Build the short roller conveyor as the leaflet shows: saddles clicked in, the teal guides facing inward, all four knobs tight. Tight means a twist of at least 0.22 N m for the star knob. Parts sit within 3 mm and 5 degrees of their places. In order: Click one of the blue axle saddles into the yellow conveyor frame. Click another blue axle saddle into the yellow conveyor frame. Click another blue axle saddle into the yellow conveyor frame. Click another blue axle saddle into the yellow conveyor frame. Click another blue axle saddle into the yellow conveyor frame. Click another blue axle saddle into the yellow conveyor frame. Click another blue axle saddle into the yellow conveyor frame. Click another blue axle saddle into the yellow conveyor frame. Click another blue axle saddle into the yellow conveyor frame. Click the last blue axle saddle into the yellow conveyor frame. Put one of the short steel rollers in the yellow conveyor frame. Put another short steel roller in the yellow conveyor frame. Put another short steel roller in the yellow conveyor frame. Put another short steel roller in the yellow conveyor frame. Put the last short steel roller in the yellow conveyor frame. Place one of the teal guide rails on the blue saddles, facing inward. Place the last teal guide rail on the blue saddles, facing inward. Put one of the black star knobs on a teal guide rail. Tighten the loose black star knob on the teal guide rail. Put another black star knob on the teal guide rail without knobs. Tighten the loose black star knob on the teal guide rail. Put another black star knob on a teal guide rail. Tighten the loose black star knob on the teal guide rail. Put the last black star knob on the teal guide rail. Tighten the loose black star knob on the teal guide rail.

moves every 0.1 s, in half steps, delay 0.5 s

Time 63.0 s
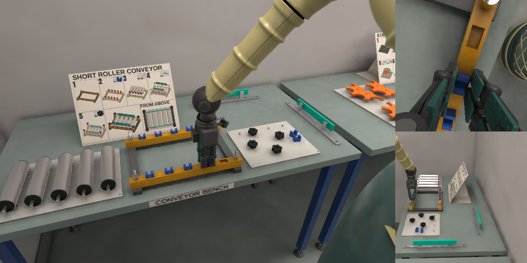C535 R506651425500600500527500404027e583503405

R576446539500534500500
R601464551500544500500
R617482558500552500500
R619494559500558500500e566478493
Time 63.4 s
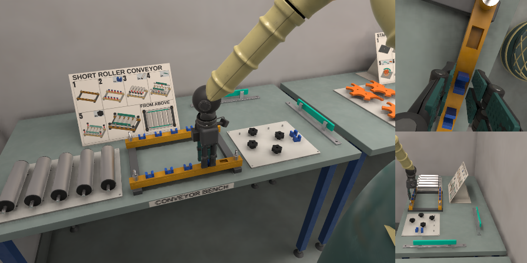C535 R506647425500600500525500403027e586500403

R617496558499562498500e557482492
R618500555499566498500e545484490
R616500556499570498500e541484489
R617500558501570497500e537488491
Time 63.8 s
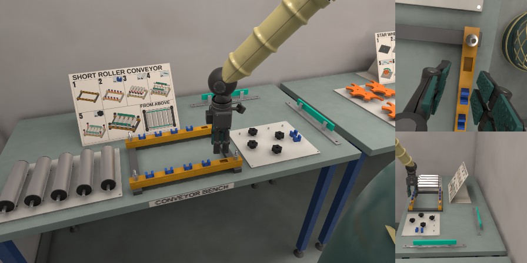C535 R524638434500600500498500400041e601492400

R617500560501568497500e533492492
R617500558501566497500
R615500558501564497500
R615506558500558500500
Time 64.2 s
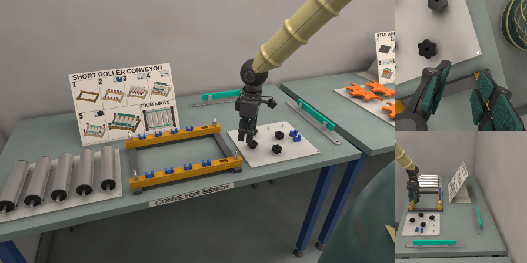C535 R550638447499600499452499412041e613488399

R614516557500554500500
R601538551501544497500
R578556538501534497500
R542558523501520497500
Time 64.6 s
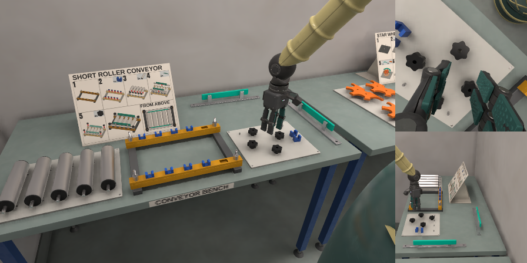C535 R575637460500600500415500447041e621487398

R516548509
R503526503
hold
R497498499
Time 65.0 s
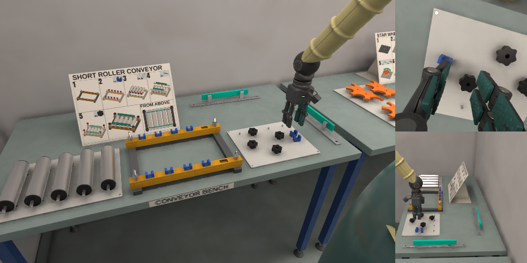C535 R598643472499600500402499482041e627493404

R497500499500500500500
hold
R499500498
hold
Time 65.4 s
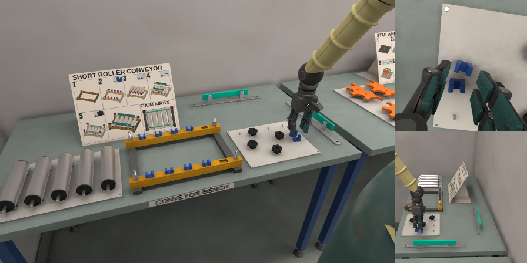C535 R602652475500600500401500488041e626497408

hold
R497498499
hold
hold
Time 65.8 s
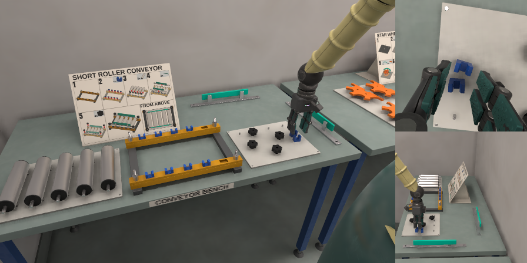C535 R601652475500600500401500488041e626497408

hold
R500510500
R501522502500502500500
R501528502e500518517
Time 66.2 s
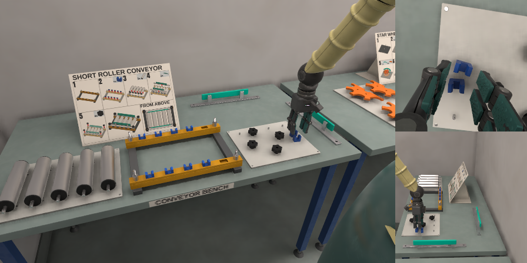C535 R601652475500600500401500488041e626496408

R500526500e502516516
R500516500
R499508498500500500460
R497504499
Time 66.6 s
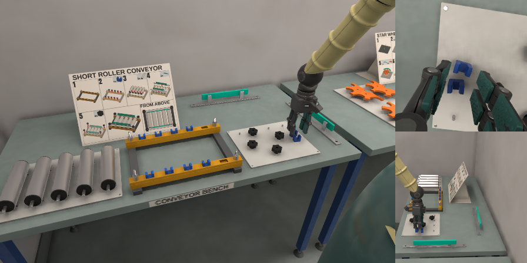C535 R601654475500600500401500488041e625498410

hold
hold
R500494500
R499472498
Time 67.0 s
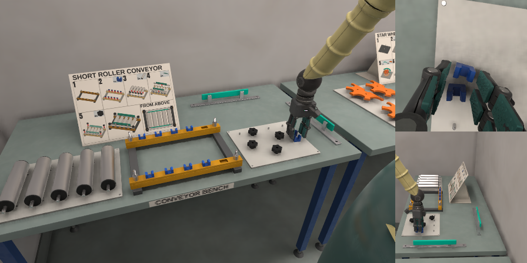C535 R601658475500600500401500489040e625500412

R499444498
R495408498500498500500
R485382501
R465376504499496498500
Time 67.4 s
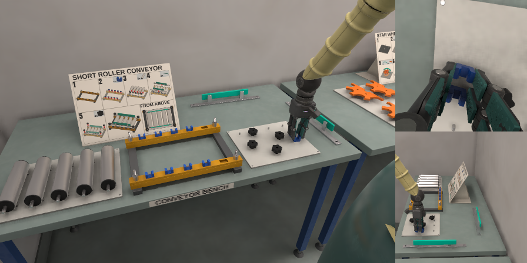C535 R601658475500600500401500489027e625500412

R441386507499494498500e488456449
R409418514
R385452518500496500500
R369478520498494501500
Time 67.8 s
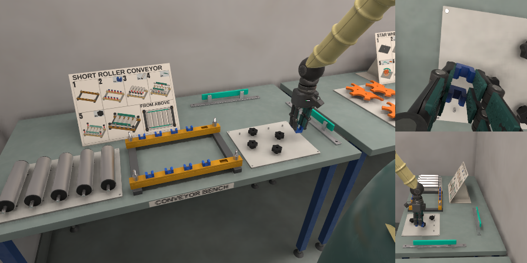C535 R600640475500600500401500488027e628490402

R363492520500492500500
R363498520501494502500
R363500520501494502500
R364500524501494502500
